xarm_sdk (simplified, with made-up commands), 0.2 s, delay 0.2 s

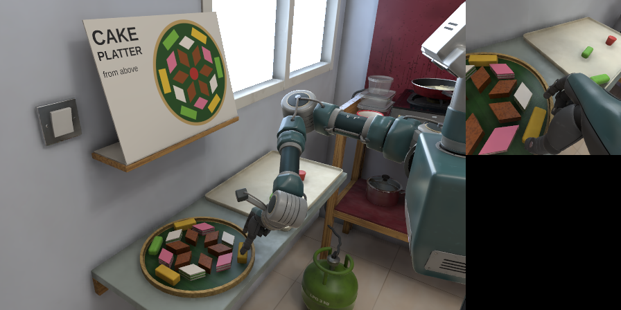R 468 -67 58, 41 11 -91, 25 -97 -1, 49, tips 15 3 124, 15 91 126, 6 43 74, -10 40 66, -21 39 60. Base. Camera 238 673 666, 31 -85 -42, -94 -34 1
arm.set_servo_cartesian([468.4, -67.1, 58.4, -179.7, -25.1, 14.4])
arm.set_gripper_position(432)
arm.move_thumb(15.2, 3.3, 124.5)
arm.move_index(14.6, 90.7, 125.6)
arm.move_middle(6.1, 43.5, 74.2)
arm.move_ring(-9.9, 40.4, 66.2)
arm.move_little(-21.3, 38.8, 59.8)
base.move(0.0, 0.0, 0.0)

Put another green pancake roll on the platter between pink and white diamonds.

arm.set_servo_cartesian([451.0, -112.6, 66.6, -178.7, -22.5, 4.6])
arm.set_gripper_position(439)
arm.move_thumb(15.4, 3.2, 124.4)
arm.move_index(14.7, 90.9, 125.6)
arm.move_middle(6.1, 43.5, 73.6)
arm.move_ring(-9.9, 40.4, 65.6)
arm.move_little(-21.1, 38.8, 59.8)
base.move(-0.1, 0.2, 0.0)
